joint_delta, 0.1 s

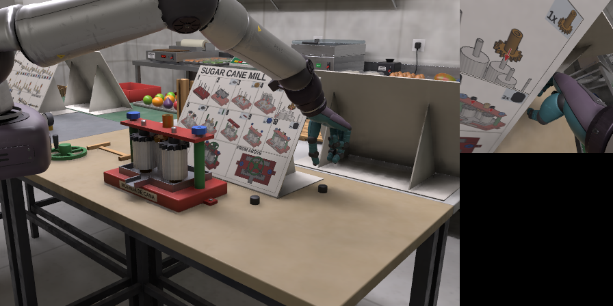R joints 40 76 59 68 -86 35 35, 743 -101 85, 0 0 -100, 100 -3 0, 36, tips 15 21 124, 24 72 125, 6 72 126, -10 41 66, -21 39 60. Torso joints 784. Base. Camera 3 -839 391, 52 81 -28, 84 -54 1

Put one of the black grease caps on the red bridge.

R487524474488481473518501t500500500i500501500m500500500r500500499l500501500 B500500500
